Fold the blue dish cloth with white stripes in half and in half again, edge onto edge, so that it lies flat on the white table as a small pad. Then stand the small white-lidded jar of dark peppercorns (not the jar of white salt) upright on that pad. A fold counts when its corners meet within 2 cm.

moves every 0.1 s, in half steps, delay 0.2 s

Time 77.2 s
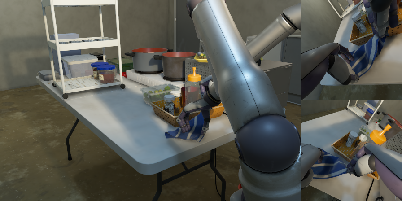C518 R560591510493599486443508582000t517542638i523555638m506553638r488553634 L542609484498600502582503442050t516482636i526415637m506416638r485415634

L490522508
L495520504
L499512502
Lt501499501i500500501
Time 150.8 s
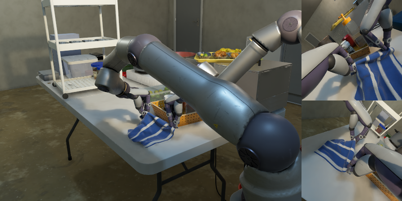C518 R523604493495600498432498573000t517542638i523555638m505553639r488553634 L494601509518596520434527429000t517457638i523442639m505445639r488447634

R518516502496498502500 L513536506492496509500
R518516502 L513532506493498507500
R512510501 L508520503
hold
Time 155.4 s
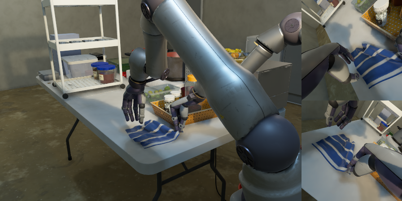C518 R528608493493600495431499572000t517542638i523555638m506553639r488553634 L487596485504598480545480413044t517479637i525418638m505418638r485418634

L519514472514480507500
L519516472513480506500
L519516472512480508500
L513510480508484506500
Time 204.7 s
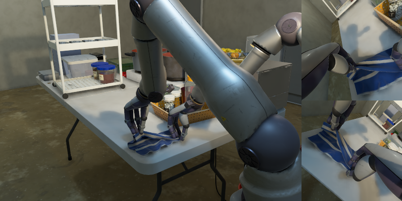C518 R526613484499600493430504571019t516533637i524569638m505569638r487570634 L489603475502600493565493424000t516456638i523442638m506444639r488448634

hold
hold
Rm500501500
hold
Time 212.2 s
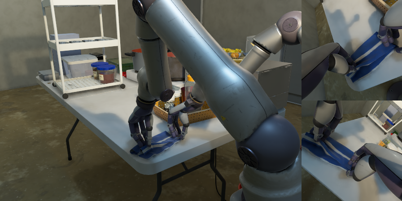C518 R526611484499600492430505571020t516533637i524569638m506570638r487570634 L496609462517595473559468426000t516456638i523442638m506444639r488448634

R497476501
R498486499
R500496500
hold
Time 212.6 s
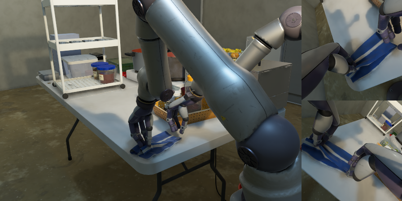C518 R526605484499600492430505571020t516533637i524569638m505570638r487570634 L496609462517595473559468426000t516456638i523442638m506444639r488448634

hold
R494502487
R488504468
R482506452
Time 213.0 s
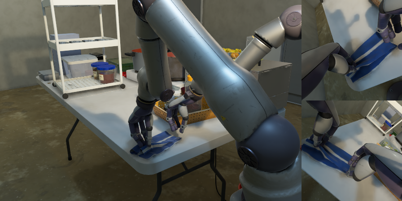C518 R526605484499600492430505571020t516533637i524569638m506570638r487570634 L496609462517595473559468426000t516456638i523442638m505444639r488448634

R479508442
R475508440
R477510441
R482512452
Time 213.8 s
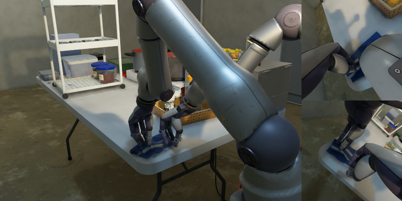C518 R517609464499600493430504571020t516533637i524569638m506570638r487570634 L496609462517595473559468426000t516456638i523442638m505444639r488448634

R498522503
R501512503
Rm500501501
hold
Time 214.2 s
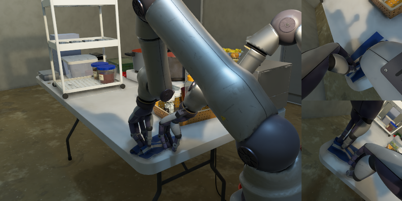C518 R517613464498600493430504571019t516533637i524569638m505568637r487570634 L496609462517595473559468426000t516456638i523442638m505444639r488448634

R501508498m500502501
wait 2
Ri500501500m500503502
Rm500504502
R501506498
hold
Rm500505502 L500502500498500499500
Rm500505503 L502502497495500497500
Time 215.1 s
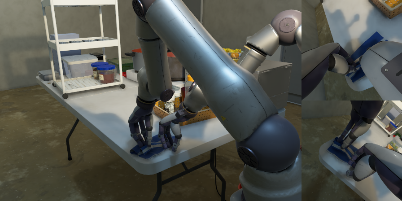C518 R517613464498600493430504571019t516533637i524569638m506568637r487570634 L496609462517595473559468426000t516456638i523442638m505444639r488448634

L504502493493500496500
L506502492493500496500
Rm500506503 L506502492494500494500
L507502493493500493500
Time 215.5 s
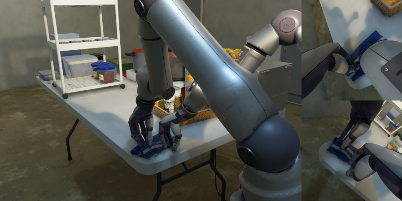C518 R517613464498600493430504571019t516533637i524569638m506568637r487570634 L496610461520593469559464427000t516456638i523442638m506444639r488448634

L507502493492502494500
Rm500507503 L507502493492502494500
L504502493493500496500
L502500497
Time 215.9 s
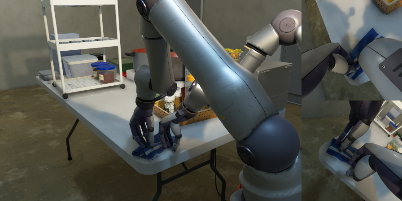C518 R517613464498600493430504571019t516533637i524569638m506568638r487570634 L498610459524590464556457429000t516456638i523442638m506444639r488448634

hold
Rm500508503
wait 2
Rm500508503 L501502498
L501506498
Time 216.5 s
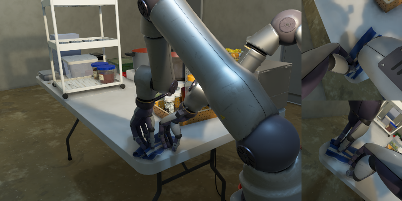C518 R517613464498600493430504571019t516533637i524569638m506568638r487570634 L499610458525589463556455430000t516456638i523442638m506444639r488448634

Rm500508503 L501506498
L503506499
Rm500508503 L504506498
L504506498
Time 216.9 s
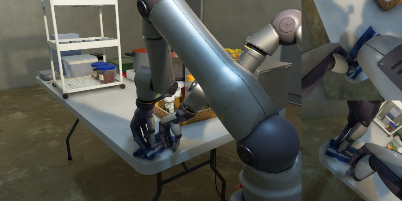C518 R517613464498600493430504571019t516533637i524569638m506569638r487570634 L499611458525589463556455430000t516456638i523442638m506444639r488448634

L501504498
hold
hold
hold
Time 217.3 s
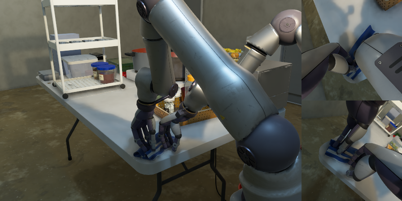C518 R517613464498600493430504571020t516533637i524569638m505569638r487570634 L499612458525589463556455430000t516456638i523442638m506444639r488448634

hold
Lt502484494i499507497m500503497r500495500
Lt501499497i501494500m500493500r499490500
Lt501508499i501488501m500491498r499487500
Lt500511500i501491500m500489499r499490500
Lt500510500i500495499m500493499r499493500
Lt500504500i500500499m500497500r500497500
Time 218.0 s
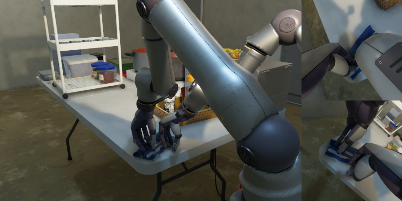C518 R517613464498600493430504571020t516533637i524569638m505569638r487570634 L499612458525589463556455430002t517456636i524436639m505438639r487438634

Rm500508503
hold
L501498498
hold
L500494500
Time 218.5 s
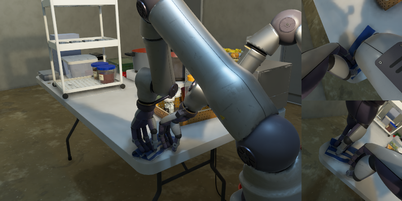C518 R517613464498600493430504571020t516533637i524569638m506569638r487570634 L499612458525589463556455430017t517465637i524432638m505432638r487432634

L500492500
L500492500
L500490500
L499482502505496503500
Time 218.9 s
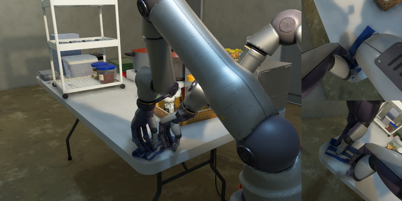C518 R517613464498600493430504571020t516533637i524569638m505570638r487570634 L500611457525589463556455430017t517465637i524432638m506432638r487432634

L498474503509494508500
L496472502509494508500
L496470502510494507500
L495470504512494508500
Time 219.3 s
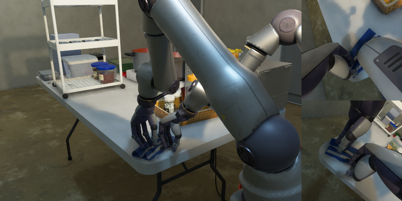C518 R517613464498600493430504571020t516533637i524569638m505570638r487570634 L499607458523591466559459430017t517465637i524432638m506432638r487432634

Rm500507502 L496474502509494508500
L497486501
L500496500502500501500
Rm500506503
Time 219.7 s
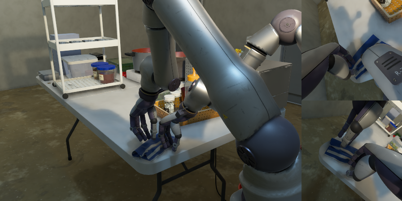C518 R517613464498600493430504571020t516533637i524569638m505570638r487570634 L498601459519595474564468430017t517465637i524432638m505432638r487432634

hold
R501504498
R501492498m500506503
R503478502
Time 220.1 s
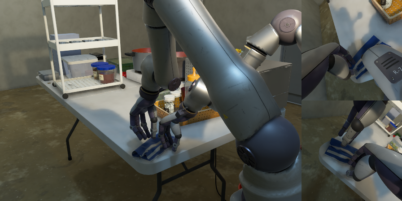C518 R517613464498600493430504571020t516533637i524569638m506570638r487570634 L498600459518595475564469430017t517465637i524432638m506432638r487432634

R509468516m500500501
R517468528m500495498
R528478545m500494497
R534486557
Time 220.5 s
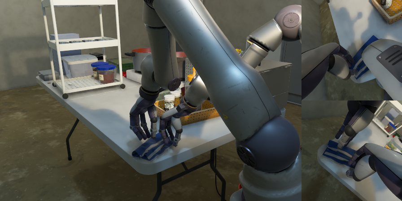C518 R518608466499600492430504571022t516533637i524569638m506575640r487570634 L498600459518595475564469430017t517465637i524432638m505432638r487432634

R536490558
R530490549
R523494537
R515498524
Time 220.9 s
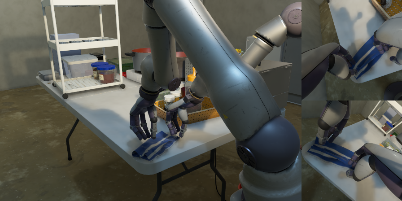C518 R525605478499600492430505571020t516533637i524569638m505570638r487570634 L498600459518595475564469430017t517465637i524432638m506432638r487432634

R508498513
hold
hold
L498502499
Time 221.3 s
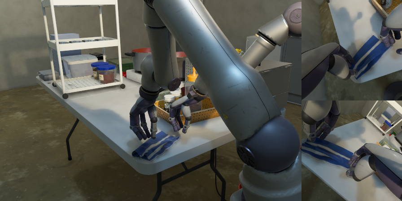C518 R528604482499600492430505571020t516533637i524569638m505570638r487570634 L498600459518595475564469430017t517465637i524432638m506432638r487432634

R493500503 L492506490504494498500
R487502506499500497500 L487512479506488494500
R483504508 L486514474506484494500
R482504509498498496500 L486514474506484494500
R473504515499498494500 L487512477504486493500
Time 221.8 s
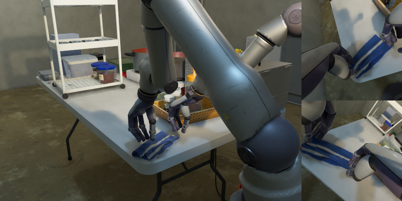C518 R527604483500600492430505571020t516533637i524569638m506569638r487570634 L497602457521595478567470432017t517465637i524432638m505432638r487432634

R462508518498500492500 L486512478504488493500
R462512518498498492500 L491508484505492496500
R464514510498498492500 L497504491
R476516510499498494500 L501502498500498500500
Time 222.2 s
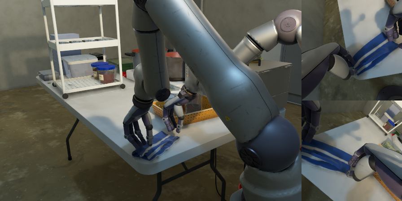C518 R522606486503599490430509571020t516533637i524569638m505569638r487570634 L494604452527595484572469438017t517465637i524432638m506432638r487432634

R487520506499498497500
R496522502
R497522501
R500518500
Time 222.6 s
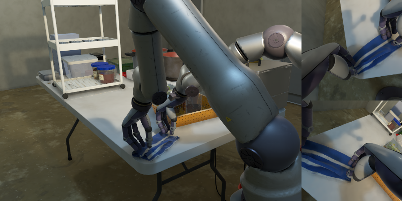C518 R516609488508599489429513569020t516533637i524569638m506569638r487570634 L494605451528595486574469440017t517465637i524432638m506432638r487432634

hold
hold
hold
R503502499
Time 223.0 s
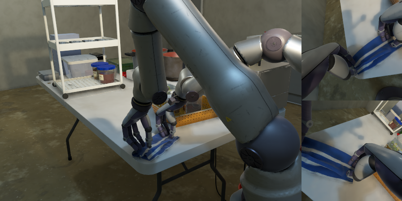C518 R516613488508599489429513569019t516533637i524569638m506569637r487570634 L494605451528595486574469440017t517465637i524432638m505432638r487432634

R505502496m500501501
R508502496
R509502494
R509502494
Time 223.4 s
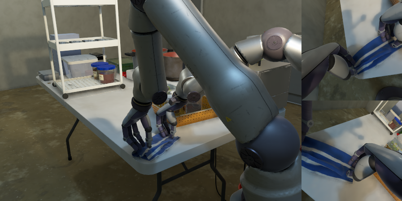C518 R517613488508599489429513569019t516533637i524569638m506569637r487570634 L494605451528595486574469440017t517465637i524432638m506432638r487432634

R507502493
R505502496
hold
hold
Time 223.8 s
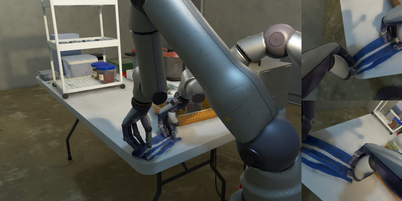C518 R518613486508599489429513569019t516533637i524569638m506569638r487570634 L494605451528595486574469440017t517465637i524432638m506432638r487432634

R503490499t500494500i501506500m500508501r499506500
R503478499t500489500i501511500m500515501r499510500
R500480500t500489500i501511500m500514500r499510500
R500492500m500506499r499507500
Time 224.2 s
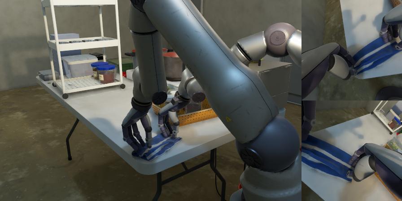C518 R519611486508599489429513569026t516530637i524573638m506574638r486573634 L494605451528595486574469440017t517465637i524432638m506432638r487432634

R505496503505498503500m500500499
R510494499508496506500
R513492499508494506500
R512494496508492506500
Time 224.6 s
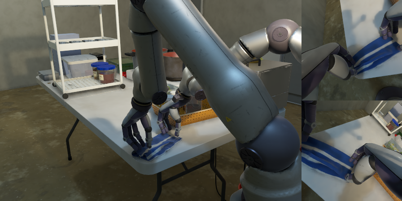C518 R519609487506599492428510569044t516522637i525582638m505583638r485582634 L494605451528595486574469440017t517465637i524432638m505432638r487432634

R512500496506494506500
R511504495506494506500
R509506497507494504500
R508508496504494505500
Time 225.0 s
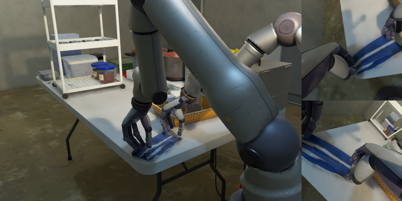C518 R522608486503600498425503566044t516521637i525582638m506582638r485582634 L494605451528595486574469440017t517465637i524432638m505432638r487432634

R507514497
R503520499
R500522500500500500500
R502518501
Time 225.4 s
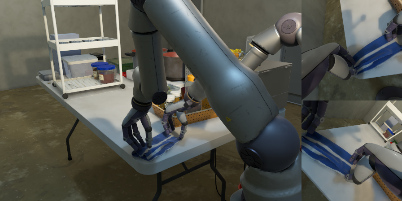C518 R523611486500600501423500563044t516521637i525582638m505582638r485582634 L494605451528595486574469440017t517465637i524432638m506432638r487432634

R500510500
hold
R500504500
hold
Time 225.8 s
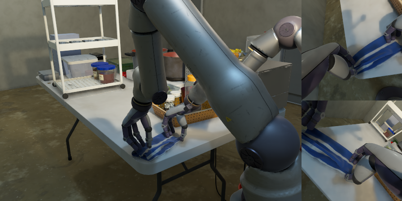C518 R523613486500600501423499564044t516521637i525582638m505582637r485582634 L494605451528595486574469440017t517465637i524432638m505432638r487432634

Rt500503500i500497500m500498501r500498500
R498504503498500499500t501506499m500499500r500495500
R495504504498500496500t501516497i499491498m500496499r500495500
R497504501498500496500t502524494i499487497m500494498r500495500
Rt501516496i499491498m500496499
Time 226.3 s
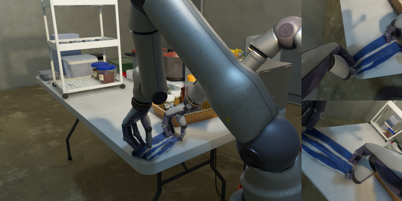C518 R523613486500600501423500564037t517526636i525579638m506579637r486579634 L494605451528595486574469440017t517465637i524432638m506432638r487432634

Rt500504500i500496500r500496500
R500502500t499495502i500501501m500499501r500496500
Rt499493503i500502501r500496500
Rr500497500
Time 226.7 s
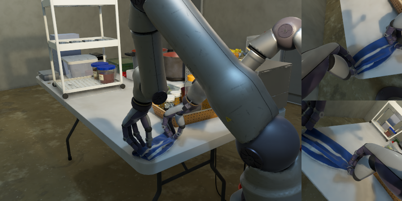C518 R523614486502600500423501564013t518542633i524569636m505575636r486574634 L494605451528595486574469440017t517465637i524432638m505432638r487432634

Rt500496502i500502501m500500501r500498500
Rt500496501r500498500
Ri500502501m500500501
hold
Rt500498501r500499500
hold
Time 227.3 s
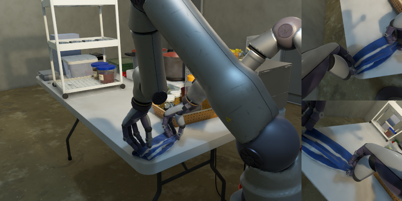C518 R523613486501600500423501564022t517534636i524570637m505573637r487569634 L494605451528595486574469440017t517465637i524432638m506432638r487432634

hold
Rm500500501
hold
Rr500499500
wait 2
R501504503496500495500t500503499i500499500m500499500
R499502504494500491500
R497500508492502490500t500503499
R498502503492502490500
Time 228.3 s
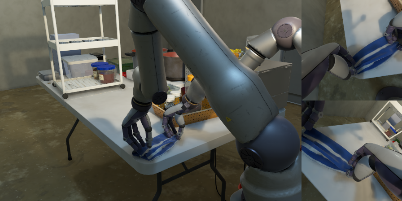C518 R522613487503600499423503564021t517533636i524570637m505572637r487567634 L494605451528595486574469440017t517465637i524432638m505432638r487432634

R496502499492500487500
R494502501488500485500
R493502500487500484500
R493502500486498481500
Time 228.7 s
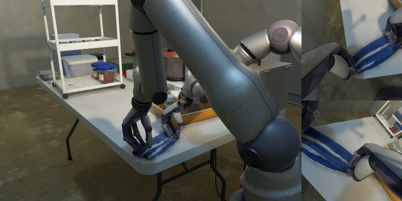C518 R522613488511599492424514564018t517535636i524569637m505571637r487567634 L494605451528595486574469440017t517465637i524432638m505432638r487432634

R492502502485498480500
R492502502485500480500
R496502499490500486500
hold
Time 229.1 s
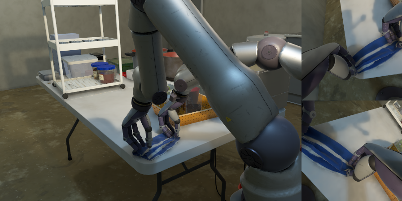C518 R521612488524595481427530561018t517535636i524568637m505570636r487567634 L494605451528595486574469440017t517465637i524432638m505432638r487432634

hold
R500496500502500501500
R501488498504500505500
R501482498506500506500
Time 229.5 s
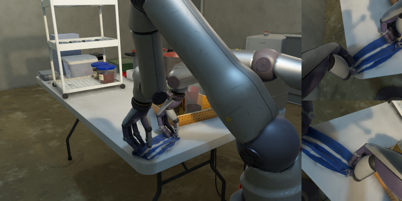C518 R521612488527594479428535560018t517535636i524568637m506570636r487567634 L494605451528595486574469440017t517465637i524432638m505432638r487432634

R500482500507500507500
R494490501507500507500
R492494502506500509500t500499501m500499501r500502500
R492498502508500510500t500498501i500501501m500501501r500500499
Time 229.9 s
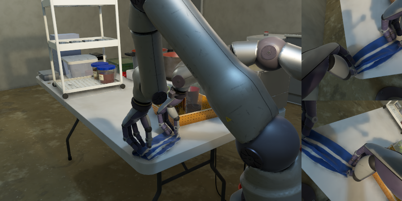C518 R521609488523596483426528561019t517535636i524570637m506572637r487567634 L494605451528595486574469440017t517465637i524432638m506432638r487432634

R493498503508500510500t500501500i500499500m500499500r500501500
R493502503506500509500t500499500i500501500
R493504503506500509500t500504499i500499499m500498499
R494506501509502508500t500500501i500499500m500498500
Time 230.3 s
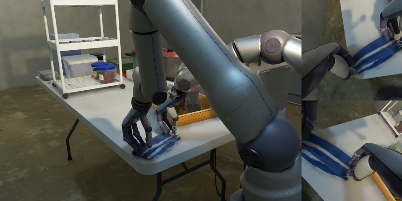C518 R518609488516598488424520562020t517534636i524570638m505572638r487568634 L494605451528595486574469440017t517465637i524432638m506432638r487432634

R493504500509500508500t500501500i500499500m500500501
Rt500502500i500499500m500499500
R498502499501500503500t500499500m500498500
Rt500502499m500499499
